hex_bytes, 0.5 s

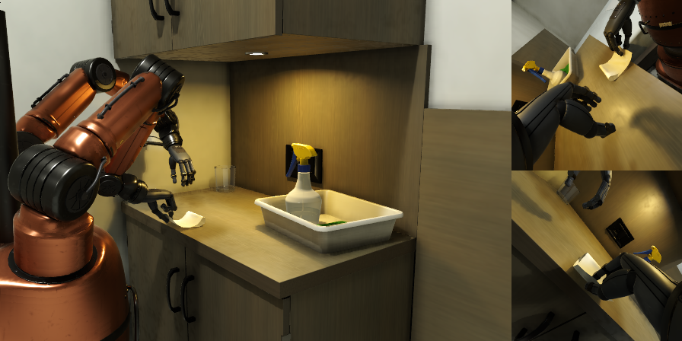R -245 354 1246, 30 93 23, 74 -38 56, 0, tips 13 32 104, 14 44 105, 5 37 58, -8 35 51. L -244 289 1439, 0 100 0, -67 0 75, 44, tips 12 -11 105, 18 -68 105, 4 -68 105, -10 -68 102. Camera 381, 0 17 98, 100 1 0

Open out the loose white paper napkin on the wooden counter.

7FCA6E66EA7C7F2802FFF800800800800800800800800800800800800800800800800800800739800800800800800800800800800800800800
